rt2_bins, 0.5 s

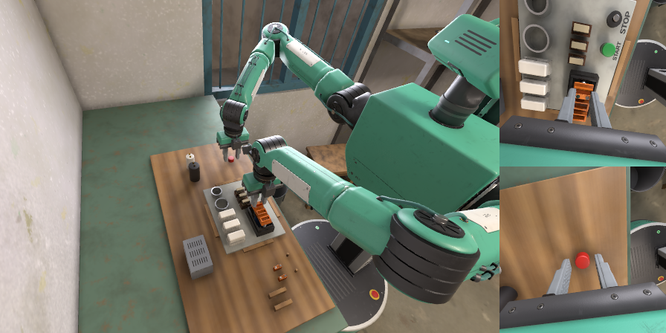R 388 -447 34, 0 0 -100, -99 15 0, 39. L 442 -180 100, 0 0 -100, -99 14 0, 23. Base. Camera 764 166 725, -43 -55 -71, -85 52 11

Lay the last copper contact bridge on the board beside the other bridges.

0 130 170 162 128 128 128 165 134 156 145 128 128 128 216 128 128 128
